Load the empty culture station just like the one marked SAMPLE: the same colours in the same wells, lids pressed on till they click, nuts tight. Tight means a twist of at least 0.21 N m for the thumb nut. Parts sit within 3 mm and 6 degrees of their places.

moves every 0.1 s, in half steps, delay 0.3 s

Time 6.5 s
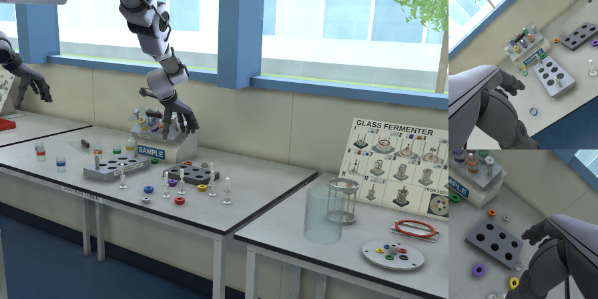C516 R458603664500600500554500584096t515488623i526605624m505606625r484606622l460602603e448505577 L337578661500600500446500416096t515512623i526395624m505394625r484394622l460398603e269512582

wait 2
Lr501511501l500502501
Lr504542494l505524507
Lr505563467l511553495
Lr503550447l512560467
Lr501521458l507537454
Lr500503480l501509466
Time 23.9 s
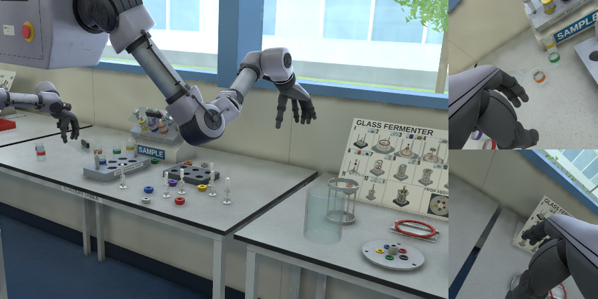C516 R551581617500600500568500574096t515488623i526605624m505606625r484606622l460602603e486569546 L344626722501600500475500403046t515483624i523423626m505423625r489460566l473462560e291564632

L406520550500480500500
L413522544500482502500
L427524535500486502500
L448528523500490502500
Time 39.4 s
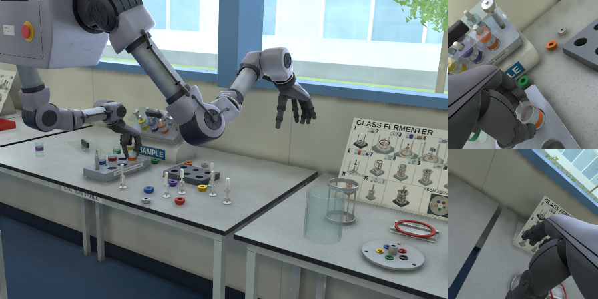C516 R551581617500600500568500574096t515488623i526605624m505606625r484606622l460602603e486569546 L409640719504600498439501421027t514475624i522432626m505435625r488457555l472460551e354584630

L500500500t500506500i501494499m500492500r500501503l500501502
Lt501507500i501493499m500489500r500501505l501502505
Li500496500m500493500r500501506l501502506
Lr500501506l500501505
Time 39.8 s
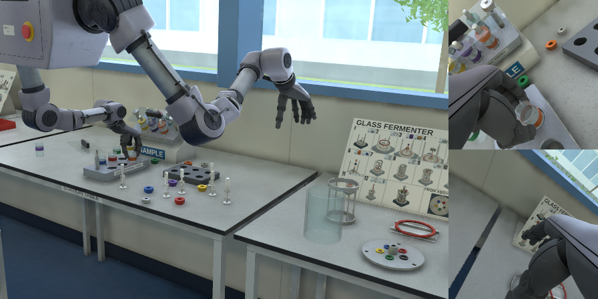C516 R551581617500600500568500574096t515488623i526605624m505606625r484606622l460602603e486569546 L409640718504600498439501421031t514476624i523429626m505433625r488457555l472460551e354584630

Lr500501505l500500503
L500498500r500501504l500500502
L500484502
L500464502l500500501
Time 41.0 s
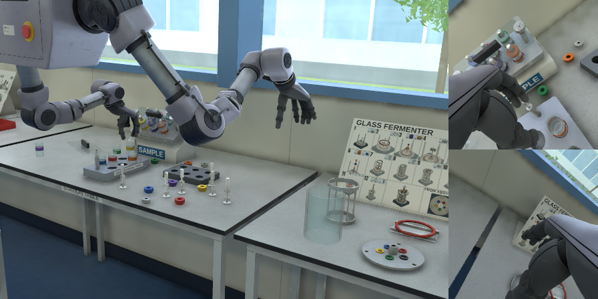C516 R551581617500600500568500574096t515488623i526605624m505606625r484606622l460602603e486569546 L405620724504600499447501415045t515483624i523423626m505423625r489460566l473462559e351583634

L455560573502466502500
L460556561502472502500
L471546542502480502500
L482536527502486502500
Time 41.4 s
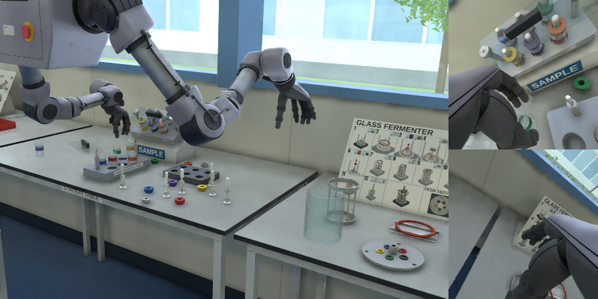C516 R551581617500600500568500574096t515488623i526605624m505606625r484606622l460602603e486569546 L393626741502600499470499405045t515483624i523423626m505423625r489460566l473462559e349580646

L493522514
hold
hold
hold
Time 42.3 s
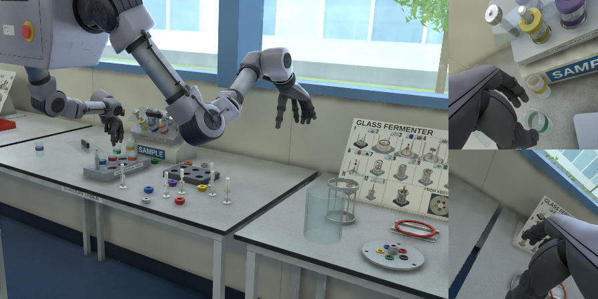C516 R551581617500600500568500574096t515488623i526605624m505606625r484606622l460602603e486569546 L386636752500600500486500401045t515483624i523423626m505423625r489460566l473462559e352576653

L500520500
L500514498
hold
L500504500
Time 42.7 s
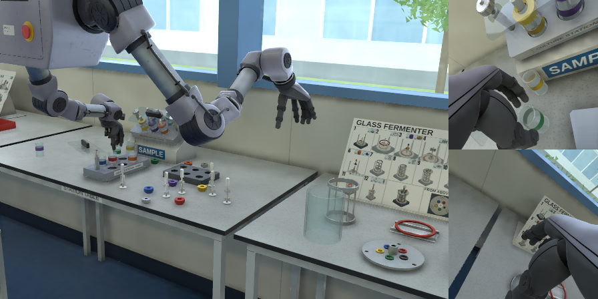C516 R551581617500600500568500574096t515488623i526605624m505606625r484606622l460602603e486569546 L387641752500600500486500401045t515483624i523423626m505423625r489460566l473462559e354576654

hold
L500500500500498500500
hold
hold
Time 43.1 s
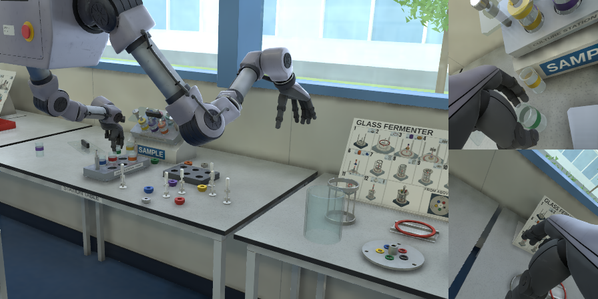C516 R551581617500600500568500574096t515488623i526605624m505606625r484606622l460602603e486569546 L387643752500600500486500401045t515483624i523423626m505423625r489460566l473462559e355576654

Lt500499501i500502500m500501501
Lt500495501i499506500m500504501
Lt500492500i499509500m500508500
Lt500490500i499510500m500510500
Lt500495500i499506500m500506500
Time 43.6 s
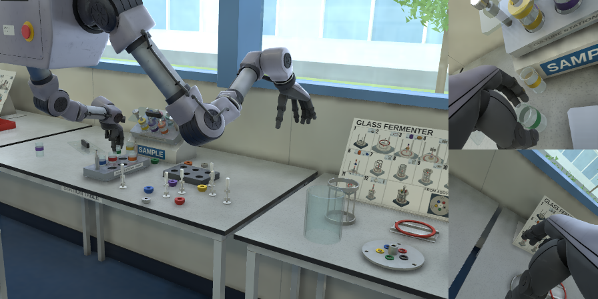C516 R551581617500600500568500574096t515488623i526605624m505606625r484606622l460602603e486569546 L387643752500600500487500401045t515483624i523424626m505423625r489460566l473462559e355576654

Lt500501500i500501500m500505500
Lt501491497i500506498m500504498
Lt503473491i499514496m500511495r500500497l500500498
Lt505458482i498521492m500518491
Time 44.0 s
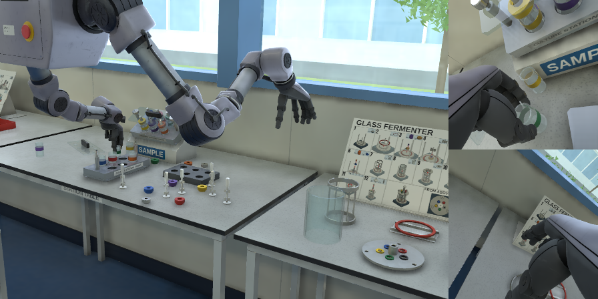C516 R551581617500600500568500574096t515488623i526605624m505606625r484606622l460602603e486569546 L387643752500600500487500401029t515476625i522432626m505432626r489460566l473462559e355576654

Lt505456479i498523491m500520490r500500497l500500497
L500498500t506456479i498524491m500521490r500500497
L500486500t506458480l500500498
L500474496t506461482i498522492m500520491r500500497l500500498
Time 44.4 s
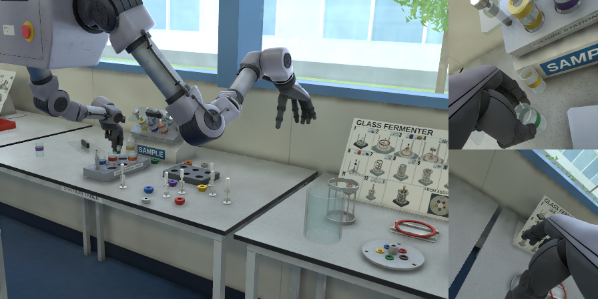C516 R551581617500600500568500574096t515488623i526605624m505606625r484606622l460602603e486569546 L387643752500600500487500401026t515474624i522434625m505434625r489460564l473462558e355576654

L505456482500498500500t505465486i498519494m500517493r500499497l500500498
L512444465500496500500t505469489i499517495m500515494l500499498
L526446440500492500500t504472490i499515495m500514494r500499497l500499498
L536458418500488502500t504475492i499514495m500512495l500499498
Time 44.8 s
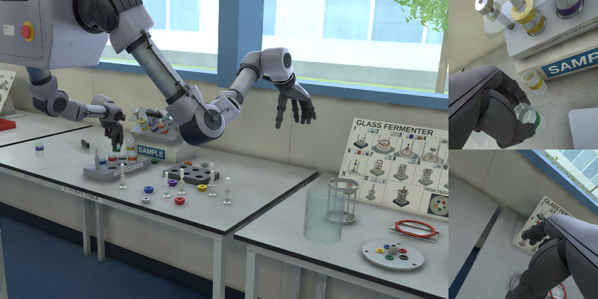C516 R551581617500600500568500574096t515488623i526605624m505606625r484606622l460602603e486569546 L387640751500600500487500401025t514474624i522434625m505433625r489460560l473462555e354576653

L540478409500486502500t504478493i499513496m500511496r500499498l500499498
L538494414498488500500t503479494i499512497m500510496
L528510440498492500500t503477493m500511496r500499499l500499499
L516520467500496500500t503474492i499514496m500512496
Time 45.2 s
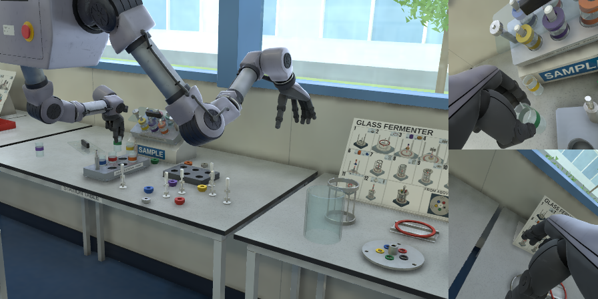C516 R551581617500600500568500574096t515488623i526605624m505606625r484606622l460602603e486569546 L391630740500600501493501400026t514474624i522434625m505433625r488458557l473461553e353581642

L507516484t503472491i499515495m500513495
Lt503471490i499516494m500514494
hold
hold
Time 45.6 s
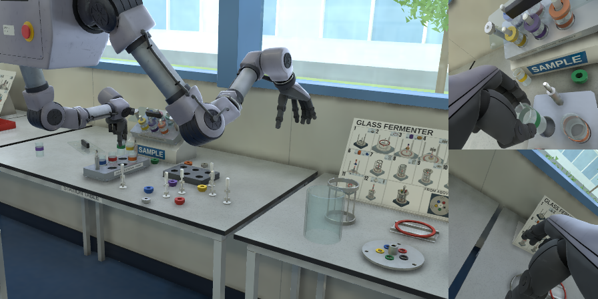C516 R551581617500600500568500574096t515488623i526605624m505606625r484606622l460602603e486569546 L397631726500600500499500400026t515475624i522434626m505433625r488457556l472460551e358583630

L502504500500500498500t504469489i499516495m500515494
L504506500502500496500t504468488i499517495
L502510498
L502512498t504470489i499516495m500514494
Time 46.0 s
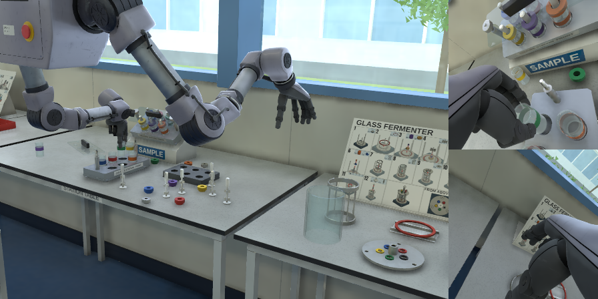C516 R551581617500600500568500574096t515488623i526605624m505606625r484606622l460602603e486569546 L397631726500600500499500400026t515474624i522434625m505434625r488457555l472460551e358583630

L502518498
L502524500t504472491i499515495m500513495
L500526500t504473491
L500522500t504474491i499514495m500512495
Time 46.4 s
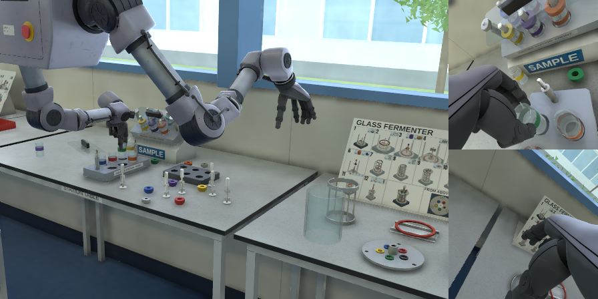C516 R551581617500600500568500574096t515488623i526605624m505606625r484606622l460602603e486569546 L398633726502600501499501400025t515474624i522434626m505434625r488457555l472460551e358584629

L500516500t503475492
L500512500i499513496
Lt503474491i499514495
Lt503473491m500513495
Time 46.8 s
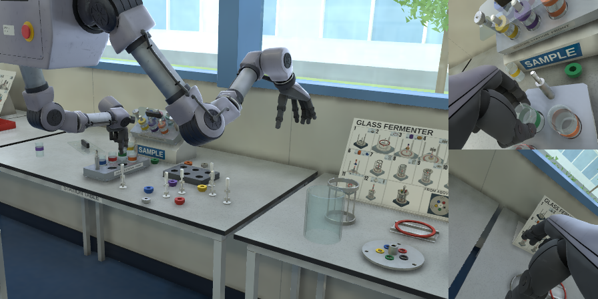C516 R551581617500600500568500574096t515488623i526605624m505606625r484606622l460602603e486569546 L398638726502600501499501400026t515475624i522434625m505434625r488457555l472460551e358583629

hold
Lt503469489i499517495m500514494
Lt504468488m500515494
hold
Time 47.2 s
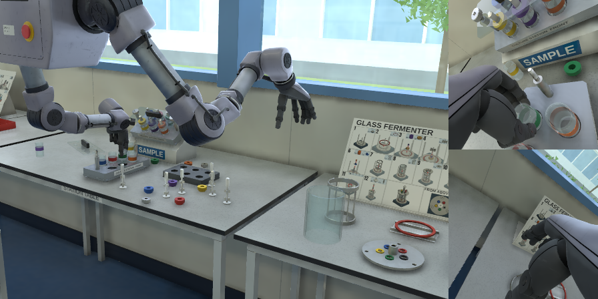C516 R551581617500600500568500574096t515488623i526605624m505606625r484606622l460602603e486569546 L398640726502600501499501400026t515474624i522434625m505434625r488457555l472460551e358583630

Lt504469489
Lt503470489m500514494
L500502498t503471490i499516495
Lt503472491i499515495m500513495
Lt503473491
Li499514495
Lt502486497i499507498m500506498
Lt500499500i500500501m500501500
Lt500501500i500499500m500499500
hold
Lt500500499i500499500m500499500
Lt500501500i500499500
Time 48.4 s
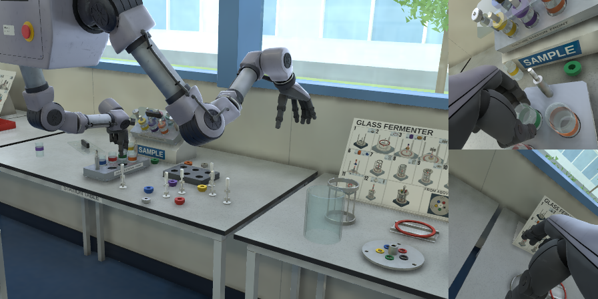C516 R551581617500600500568500574096t515488623i526605624m505606625r484606622l460602603e486569546 L398640726502600501499502400028t515476624i522433626m505433625r488457555l472460551e358583629

Lt500504500i500495500m500495500r500500501
Lt500507500i501492499m500491499r500502505l500501504
Lr500503506
Lm500496500r500502507l500501505
Li500498500r500501505l500501504
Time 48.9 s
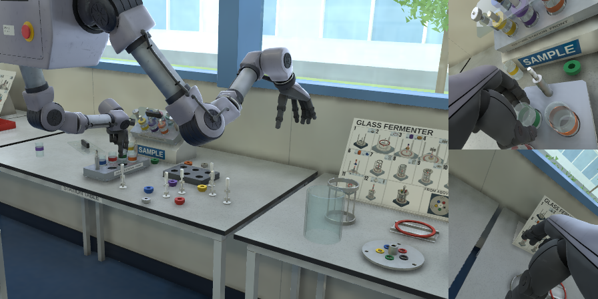C516 R551581617500600500568500574096t515488623i526605624m505606625r484606622l460602603e486569546 L398640725502600501499501400035t514479624i523429626m505429625r488457556l472460551e358583629

Lr500500504l500501504
L500492502
L498476502
L490456503
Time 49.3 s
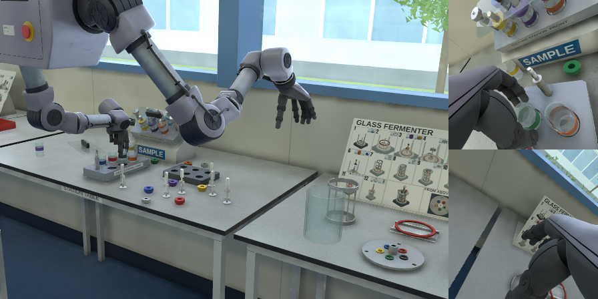C516 R551581617500600500568500574096t515488623i526605624m505606625r484606622l460602603e486569546 L398640725502600501499501400046t514484624i523423625m505423625r489460564l473462557e358583629

L474436506
R500500500 L447434514
L418444524
L398464531
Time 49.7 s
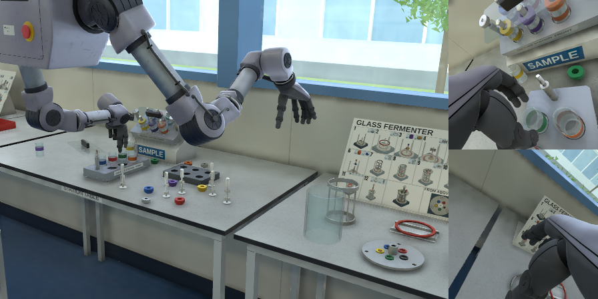C516 R551581617500600500568500574096t515488623i526605624m505606625r484606622l460602603e486569546 L397633726502600501499502400046t514484624i523423625m505423625r489460566l473462559e357584629

L393484535
L393502537
L393510537498498502500
L393512535
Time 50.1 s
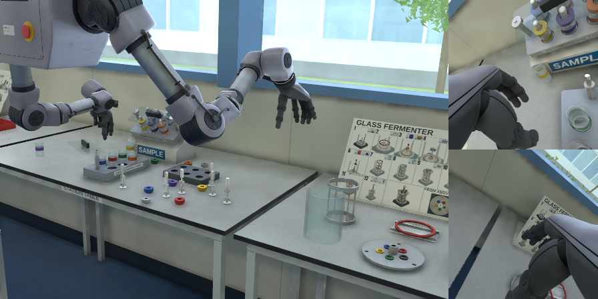C516 R551581617500600500568500574096t515488623i526605624m505606625r484606622l460602603e486569546 L379623731502600502499502400046t514484624i523423625m505423625r489460566l473462559e342583633

L393512535
L393512535
L393514537
L393514537
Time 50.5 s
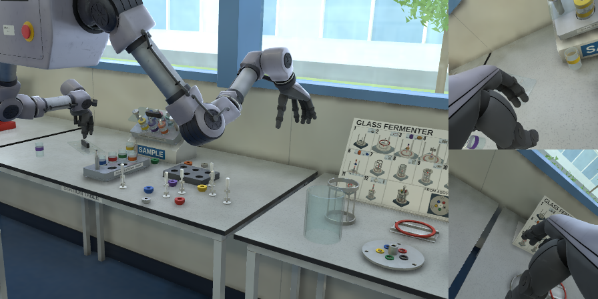C516 R551581617500600500568500574096t515488623i526605624m505606625r484606622l460602603e486569546 L356625739501600500500500400046t514484624i523423625m505423625r489460566l473462559e320577640

L391512535
L394512531
L392516531500500502500
L398520529
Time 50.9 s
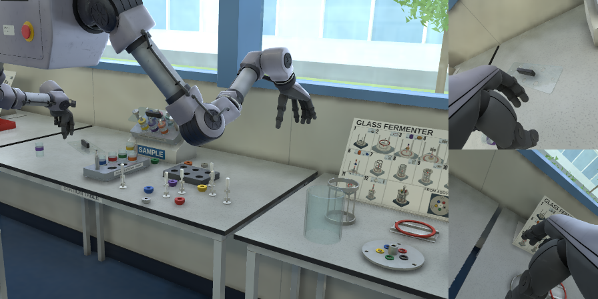C516 R551581617500600500568500574096t515488623i526605624m505606625r484606622l460602603e486569546 L334628746501600500500500400046t514484624i523423625m505423625r489460566l473462559e303567646

L408522530
L426524527
L451528519
L475524508
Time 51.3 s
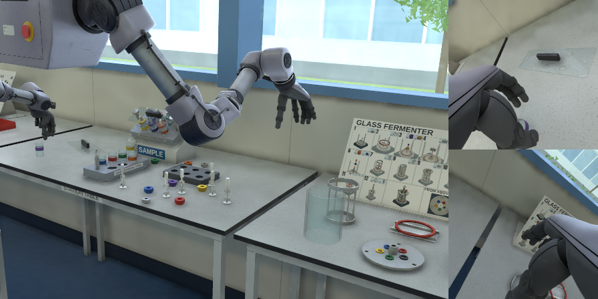C516 R551581617500600500568500574096t515488623i526605624m505606625r484606622l460602603e486569546 L311632753500600500500500400046t514484624i523423625m505423625r489460566l473462559e296559651

L492514501
hold
hold
hold
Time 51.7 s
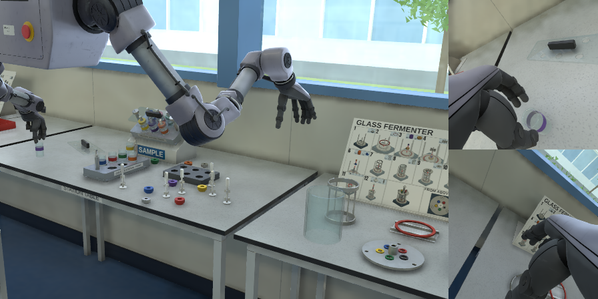C516 R551581617500600500568500574096t515488623i526605624m505606625r484606622l460602603e486569546 L302637756500600500500500400046t514484624i523423625m505423625r489460566l473462559e299558656

L498510502
L496518502
L498522502
L500522502
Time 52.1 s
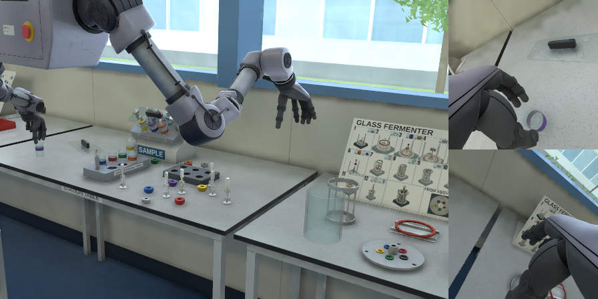C516 R551581617500600500568500574096t515488623i526605624m505606625r484606622l460602603e486569546 L302637756500600500500500400046t514484624i523423625m505423625r489460566l473462559e299559656

L502520502
L500512502
L500506500
hold
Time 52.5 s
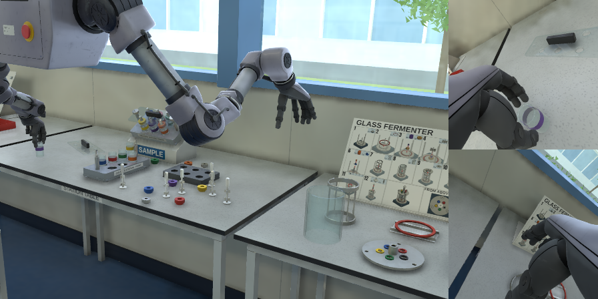C516 R551581617500600500568500574096t515488623i526605624m505606625r484606622l460602603e486569546 L301642757500600500500500400046t514484624i523423625m505423625r489460566l473462559e303561657

hold
hold
Lt501499500i500501500m500502500
Lt501495500i500505500m500505500
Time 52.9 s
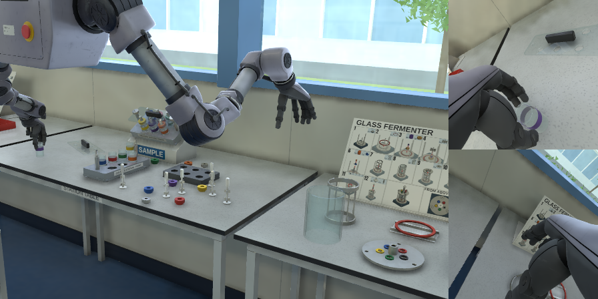C516 R551581617500600500568500574096t515488623i526605624m505606625r484606622l460602603e486569546 L301643757500600500500500400046t514484624i523423625m505423625r489460566l473462559e305561658

Lt500492500i499508500m500508500
Lt500489500i499510500m500510500
Lt500490500i499506500m500505500
Lt500501500i500501500m500505500
Lt501494498i500504499m500504498
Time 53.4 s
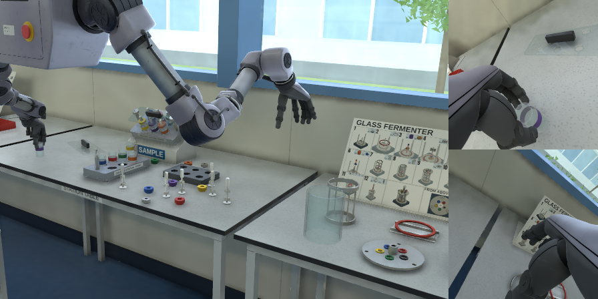C516 R551581617500600500568500574096t515488623i526605624m505606625r484606622l460602603e486569546 L301643757500600500500500400034t515478624i523429625m505429625r489460566l473462559e305561658

Lt503476492i499513496m500512495r500500498l500500498
Lt505460484i498520494m500518492r500500497
Lt503469488i499515495m500514494l500500498
L500498500t503469489i499517495m500515494r500500497l500500498
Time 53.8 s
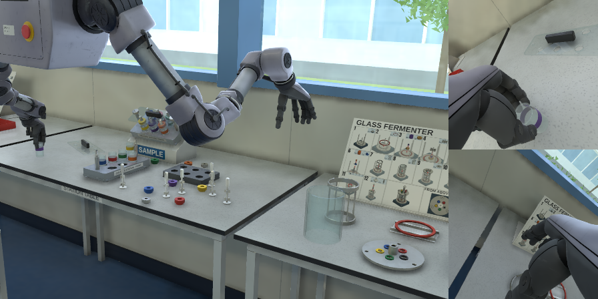C516 R551581617500600500568500574096t515488623i526605624m505606625r484606622l460602603e486569546 L301643757500600500500500400028t515476624i522432625m505434625r489460566l473462559e305561658

L506490498500502500500t503470489r500500497l500500498
L515478493500506500500t504471489l500500498
L533468482500514500500t504472490i499515496m500514495r500499497l500500498
L554466472500524500500l500499498
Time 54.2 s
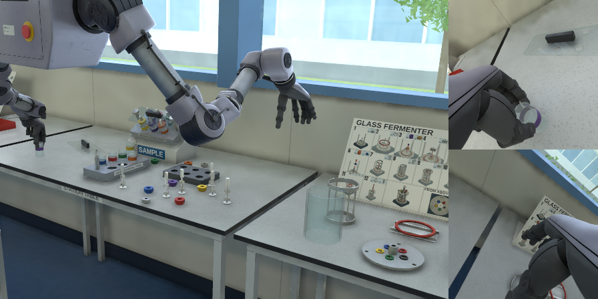C516 R551581617500600500568500574096t515488623i526605624m505606625r484606622l460602603e486569546 L302643756500600500500500400025t514473624i522433625m505434625r489460562l473462556e305561658

L573470461498530500500t504470489i499516495m500515494r500499497l500499498
L585470456498536498500t505469488i499517494m500516493r500499498l500499498
L590472452500538498500l500499498
L587472454500538498500t505470489i499516495m500515494r500499499l500499498
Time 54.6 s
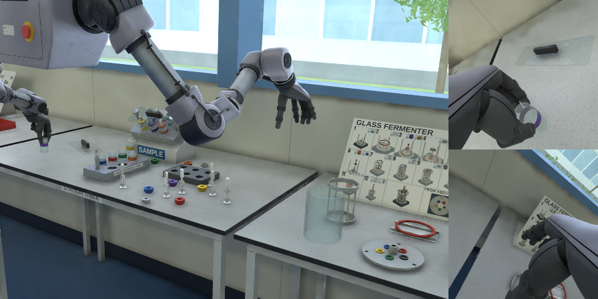C516 R551581617500600500568500574096t515488623i526605624m505606625r484606622l460602603e486569546 L308637753500600500490500400025t514473624i522433625m505434625r488459559l473462554e298559653

L589474456498538500500
L595474456498540500500
L595474454498540498500t504471489i499515495m500514494r500499499
L594474452498538498500
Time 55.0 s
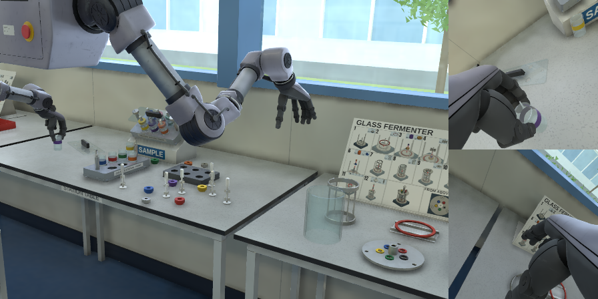C516 R551581617500600500568500574096t515488623i526605624m505606625r484606622l460602603e486569546 L329631742499600500461500408025t515474624i522433625m505434625r488458556l472460551e292557648

L595472452498538498500
L595474454500538498500
L597474457500540500500
L595476456498540500500
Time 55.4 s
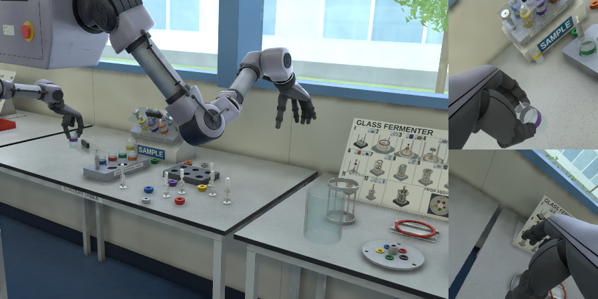C516 R551581617500600500568500574096t515488623i526605624m505606625r484606622l460602603e486569546 L348625733499600500437500422025t515474624i522433625m505434625r488457555l472460551e292559645

L595476456498538498500
L591478456498538498500
L594482452498538500500
L592490452500538500500
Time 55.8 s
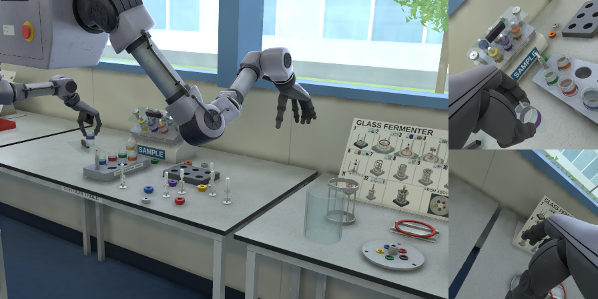C516 R551581617500600500568500574096t515488623i526605624m505606625r484606622l460602603e486569546 L368620723499600500418500443025t515474624i522433625m505434625r488457555l472460551e301566644

L592506452500538500500
L585522456500536500500
L571544465498530500500
L548562475498520500500
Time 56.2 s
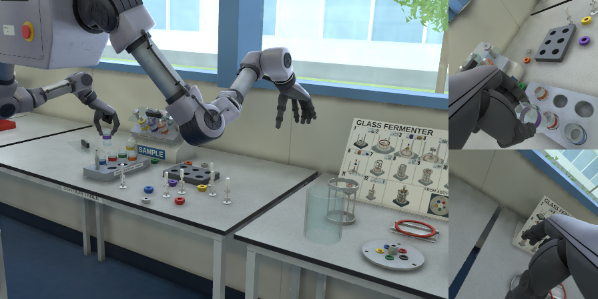C516 R551581617500600500568500574096t515488623i526605624m505606625r484606622l460602603e486569546 L388617713500600500405500467025t515474624i522433625m505434625r488457555l472460551e317576641

L525560486500510500500
L511546491500504500500
L502522498
hold
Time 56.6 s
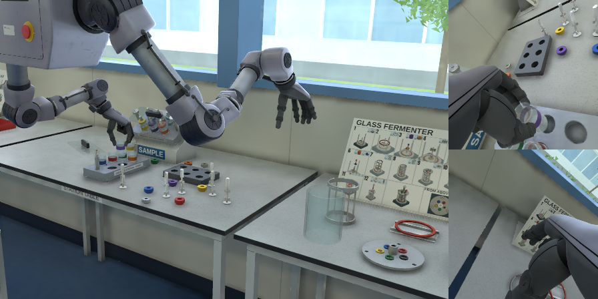C516 R551581617500600500568500574096t515488623i526605624m505606625r484606622l460602603e486569546 L401627706500600500401499486025t515474624i522433625m505434625r488457555l472460551e335582637

hold
L500500500
hold
L500504502498500498500
L498508506498500496500
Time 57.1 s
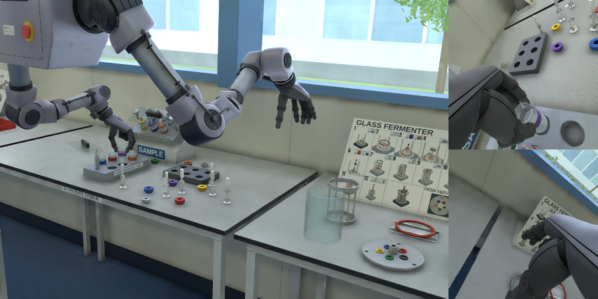C516 R551581617500600500568500574096t515488623i526605624m505606625r484606622l460602603e486569546 L402632706500600500401499487025t515474624i522433625m505434625r488457555l472460551e338583636

L498514506
L500520502
L502526498
L500526498
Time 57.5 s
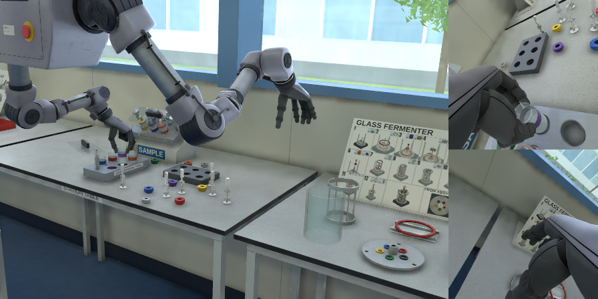C516 R551581617500600500568500574096t515488623i526605624m505606625r484606622l460602603e486569546 L402633706501600499401501487025t515474624i522433625m505434625r488457555l472460551e338582636

L498522500
L500516500
L500510500
hold
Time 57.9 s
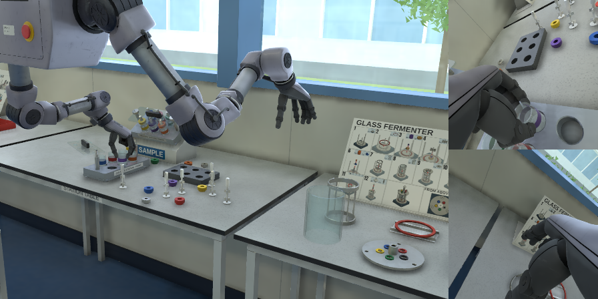C516 R551581617500600500568500574096t515488623i526605624m505606625r484606622l460602603e486569546 L402638707501600499401501487025t515474624i522433625m505434625r488457555l472460551e338582636

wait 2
Lt501485496i499508498m500507498
Lt500501500i500501500m500501500
Li500499500m500499500
L500502500498500500500
Lt500499500i500499500m500499500
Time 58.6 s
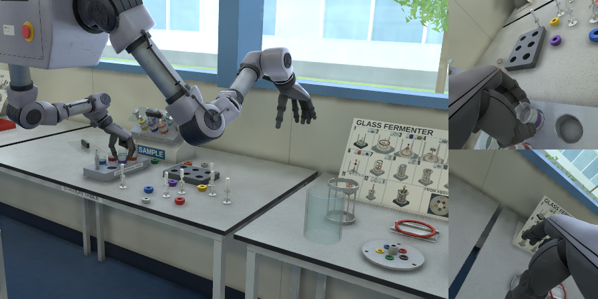C516 R551581617500600500568500574096t515488623i526605624m505606625r484606622l460602603e486569546 L401640707501600499401501487026t515474624i522433625m505434625r488457555l472460551e339582636

Lt500501500i500499500m500499500
Lt500504500i500495500m500495500r500500501
Lt500509500i501491500m500490500r500502505l500501504
Lt500507500r500501505
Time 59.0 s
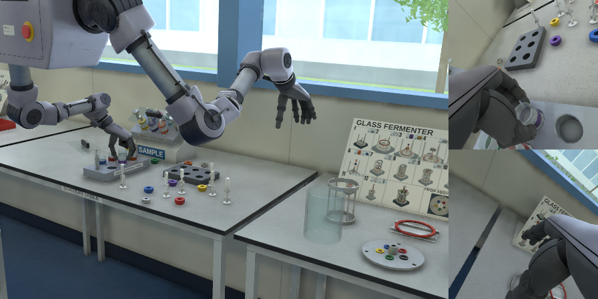C516 R551581617500600500568500574096t515488623i526605624m505606625r484606622l460602603e486569546 L401640707501600498401501487030t515476624i522431625m505432625r488457555l472460551e339582637

Lt500504500i500497500m500496500r500501505l500501504
Lr500501505l500501504
Lr500501505l500501504
L500492500t500499500r500501504l500501503
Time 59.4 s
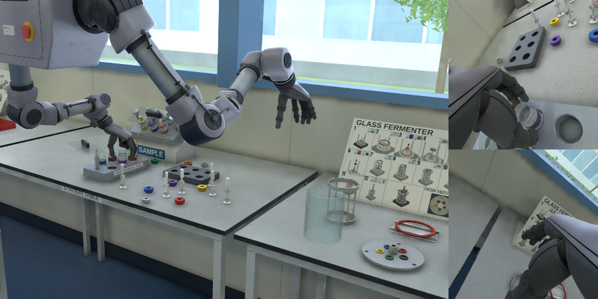C516 R551581617500600500568500574096t515488623i526605624m505606625r484606622l460602603e486569546 L401640707501600498401501487046t515484624i523422625m505423625r488458560l473461554e339582637

L500478500500498500500
L496460504500492500500l500500501
L490446505500482500500
L483446509500474500500
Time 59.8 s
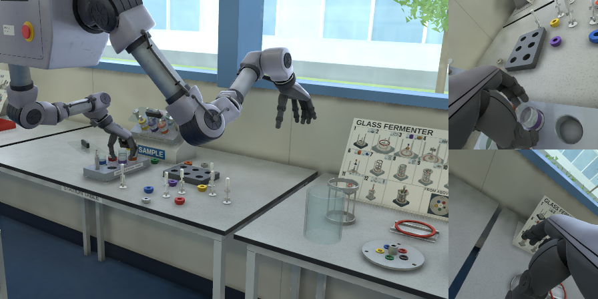C516 R551581617500600500568500574096t515488623i526605624m505606625r484606622l460602603e486569546 L402639707501600498401501487046t515484624i523423625m505423625r489460566l473462559e339582637

L481454509500466500500
L481466509500462500500
L479478509500462500500
L479486511500462500500
